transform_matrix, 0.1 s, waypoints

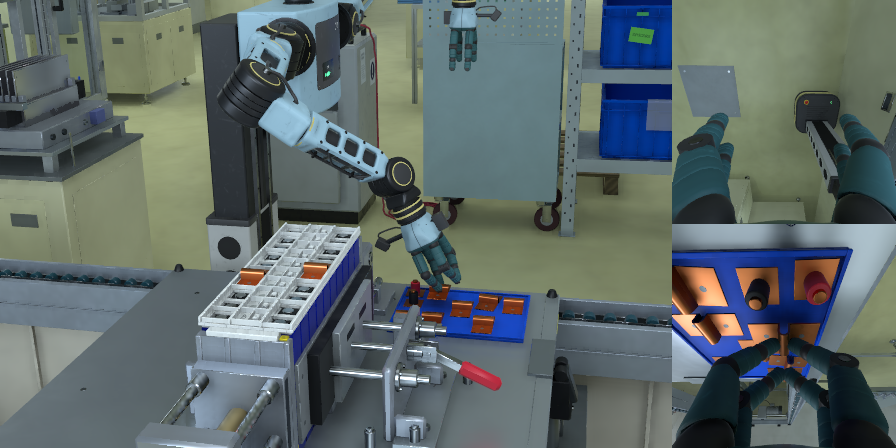R 435 -386 51, 47 -1 -88, 1 100 0, 6, tips 19 -11 130, 19 11 130, -19 6 130, -19 -6 130. L 371 342 337, 0 0 -100, 0 -100 0, 112, tips 19 66 131, 19 -66 131, -19 -66 131, -19 66 131. Base. Camera 666 -2009 734, -25 91 -33, 97 25 -3
right matrix: -0.883 0.009 0.470 0.435 0.005 1.000 -0.008 -0.386 -0.470 -0.004 -0.883 0.051; gripper: 0.006; thumb: 0.019 -0.011 0.130; index: 0.019 0.011 0.130; middle: -0.019 0.006 0.130; ring: -0.019 -0.006 0.130
left matrix: 1.000 0.001 -0.002 0.371 0.001 -1.000 -0.001 0.342 -0.002 0.001 -1.000 0.337; gripper: 0.112; thumb: 0.019 0.066 0.131; index: 0.019 -0.066 0.131; middle: -0.019 -0.066 0.131; ring: -0.019 0.066 0.131
base: 0.000 0.000 0.000

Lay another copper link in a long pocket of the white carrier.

right matrix: -0.882 0.003 0.470 0.425 0.002 1.000 -0.003 -0.415 -0.470 -0.001 -0.882 0.111; gripper: 0.000; thumb: 0.019 -0.004 0.127; index: 0.019 0.000 0.125; middle: -0.019 -0.004 0.124; ring: -0.019 0.004 0.125
left matrix: 1.000 0.001 -0.001 0.371 0.001 -1.000 0.000 0.342 -0.001 0.000 -1.000 0.337
base: 0.000 0.000 0.001
